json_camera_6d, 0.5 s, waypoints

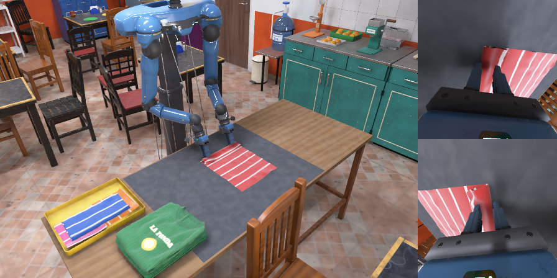R -17 96 1922, 30 92 25, -59 -3 81, 28. L 139 20 2026, 29 92 25, 59 3 -81, 28. Base. Camera 1981, -3 -83 -56
{"right": {"position": [-0.017, 0.096, 1.922], "rotation": [-0.755, 0.385, -0.531, -0.585, -0.031, 0.810], "gripper": 0.028}, "left": {"position": [0.139, 0.020, 2.026], "rotation": [0.754, -0.384, 0.532, 0.588, 0.035, -0.808], "gripper": 0.028}, "base": [0.000, 0.000, 0.000]}

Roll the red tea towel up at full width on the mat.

{"right": {"position": [-0.015, 0.104, 1.925], "rotation": [-0.755, 0.386, -0.530, -0.627, -0.189, 0.756], "gripper": 0.028}, "left": {"position": [0.141, 0.027, 2.028], "rotation": [0.754, -0.387, 0.531, 0.629, 0.193, -0.753], "gripper": 0.028}, "base": [0.000, 0.000, 0.000]}
